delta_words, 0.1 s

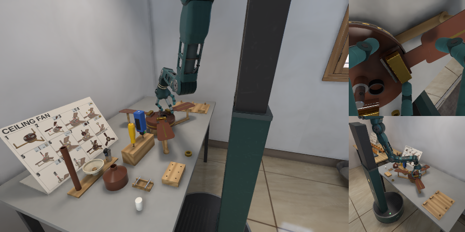R -48 393 1008, 29 94 17, 95 -25 -20, 95, tips 0 -54 152, 47 27 153, -51 29 153. Base. Camera 1249, -1 41 91, 100 3 0

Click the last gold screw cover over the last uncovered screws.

R right 4 up 2 near 3 tipaway 2 cw 3 tipleft 1 close 8t500504500i496498500m503497500 B500500500
